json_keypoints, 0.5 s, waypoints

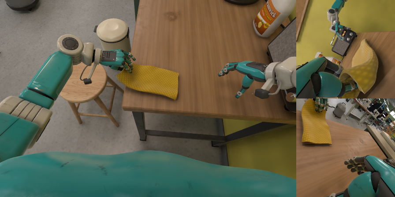R 315 -190 86, -9 16 -98, 89 46 0, 60, tips 10 -4 82, 14 66 83, 2 66 83, -8 66 80, -18 65 69. L 370 87 37, 13 -49 -86, 0 87 -50, 3, tips 10 -21 84, 14 -33 83, 2 -34 85, -9 -29 81, -18 -54 72. Camera 108 4 414, 41 4 -91, 8 -100 0
{"right": {"points": [325.3, -209.0, 204.1, 279.5, -208.3, 86.2, 350.3, -171.3, 86.0], "thumb": [10.0, -3.7, 82.1], "index": [14.0, 65.9, 82.6], "middle": [2.5, 66.0, 82.8], "ring": [-8.2, 66.0, 80.5], "little": [-18.0, 65.3, 69.4]}, "left": {"points": [354.4, 145.8, 140.0, 370.4, 96.6, 31.1, 370.4, 76.5, 42.6], "thumb": [9.8, -20.5, 83.5], "index": [14.0, -33.5, 83.0], "middle": [2.1, -33.7, 84.8], "ring": [-8.7, -29.2, 80.6], "little": [-18.1, -53.9, 72.1]}}

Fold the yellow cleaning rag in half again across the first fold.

{"right": {"points": [325.6, -208.5, 203.4, 280.0, -207.7, 85.5, 350.5, -170.9, 85.3], "thumb": [10.0, -3.9, 82.1], "index": [13.9, 65.1, 82.7], "middle": [2.6, 66.3, 82.4], "ring": [-8.2, 66.1, 80.4], "little": [-18.1, 65.8, 69.1]}, "left": {"points": [349.6, 95.3, 175.0, 366.4, 71.9, 58.1, 365.7, 52.7, 63.6], "thumb": [13.8, -54.5, 65.6], "index": [12.6, -17.8, 74.8], "middle": [3.9, -20.8, 77.4], "ring": [-8.1, -28.9, 80.7], "little": [-18.2, -52.0, 72.1]}}
